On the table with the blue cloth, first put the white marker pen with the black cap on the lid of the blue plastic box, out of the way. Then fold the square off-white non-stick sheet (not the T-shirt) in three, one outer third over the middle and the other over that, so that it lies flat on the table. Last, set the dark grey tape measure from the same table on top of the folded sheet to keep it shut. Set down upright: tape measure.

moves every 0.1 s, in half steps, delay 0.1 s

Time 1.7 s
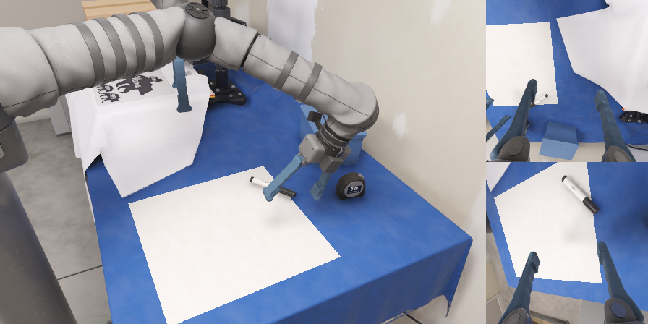C536 R526644416461592508582530548124e475551418 L458607465500600500476500597124e386527504

R495506629549434485500e502484497
R496496599536452486500e501484498
R499494562523472491500
R500496532
R500500510506496499500
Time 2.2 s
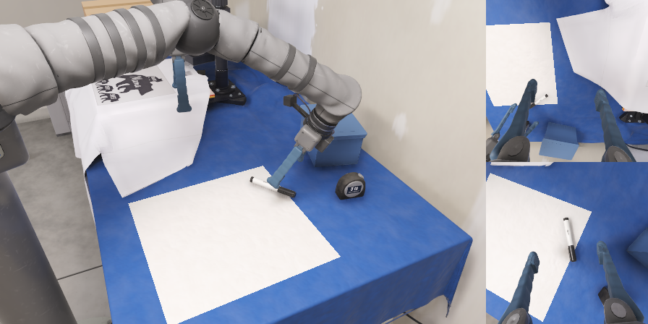C536 R525646442463591519551502586124e476548417 L458607465500600500476500597124e386527504

R501500503
hold
hold
R492516504500502500460e491514510
R483532510500502500460e480530518
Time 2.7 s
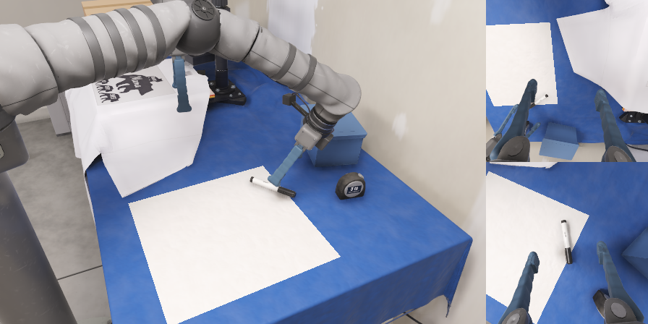C536 R525646443463590521549500587124e476548417 L458607464500600500476500597124e386527504

R474548516500502500460e473544525
R473552518e472548524
R473552518500500500460
R474548516500500500464
R478544514
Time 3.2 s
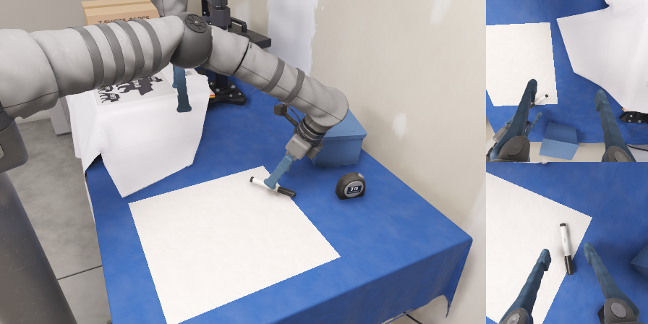C536 R520655446463590521550500587067e472556421 L458607465500600500476500597124e386527504

R483538510
R486534510
R487532508
R489524505
hold
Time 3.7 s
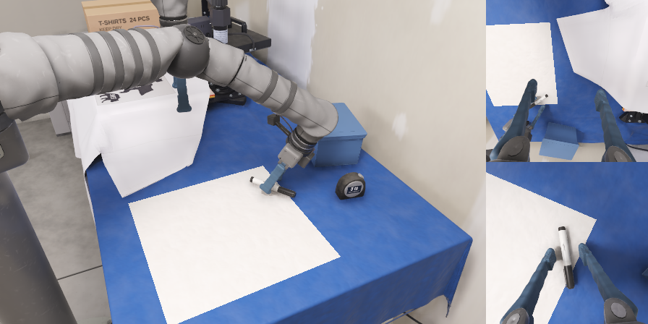C536 R517663448463590521550500587050e470562422 L458607464500600500476500597124e386527504

hold
R500500500
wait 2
R500500500500500500460
R500500500500500500460
R500500500500500500460
R500500500500500500460
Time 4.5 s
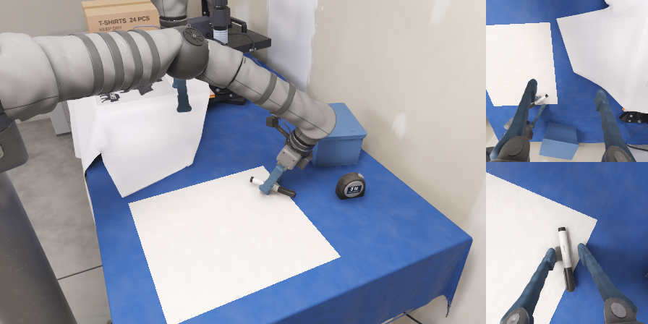C536 R516664449463591521550500587037e469562422 L458607465500600500476500597124e386527504

R500500500500500500476
hold
hold
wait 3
R502472501500508500500
R504444505502516501500
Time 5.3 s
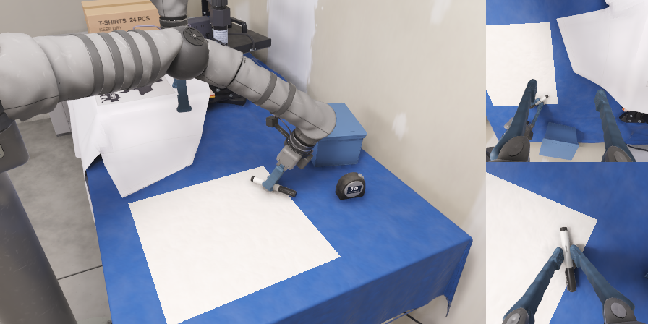C536 R516664449463591521550500587014e469562422 L458607465500600500476500597124e386527504

R509412511502524501500
R516400516501528503500
R524406521501534503500
R528418526502538504500
R530434530505542503500
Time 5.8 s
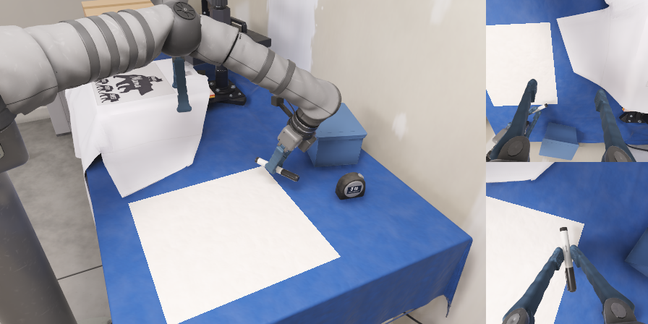C536 R519648451467590528564500577014e466551426 L458607465500600500476500597124e386527504

R534442532505544503500
R539448536505546503500e496472502
R544448539505548503500
R547450544505548503500
R549454545504548501500
